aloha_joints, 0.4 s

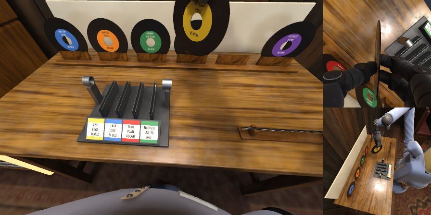R joints 160 22 -114 110 -73 63 36, 518 -32 1074, -3 2 -100, -75 66 3, 0, tips 0 -10 176, 15 10 177, -15 10 177. Torso joints 306. Base. Head 8 50. Camera 130 7 1117, 64 9 -77, 14 -99 0
[2.789, 0.391, -1.989, 1.925, -1.271, 1.097, 0.622, 0.00, 0.000, -0.010, 0.176, 0.015, 0.010, 0.177, -0.015, 0.010, 0.177, 0.306, 0.000, 0.000, 0.000, 0.141, 0.871]

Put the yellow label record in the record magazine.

[2.735, 0.339, -1.848, 1.915, -1.248, 1.092, 0.977, 0.00, 0.000, 0.003, 0.170, 0.015, 0.000, 0.173, -0.015, 0.000, 0.173, 0.305, 0.000, 0.000, 0.000, 0.141, 0.870]
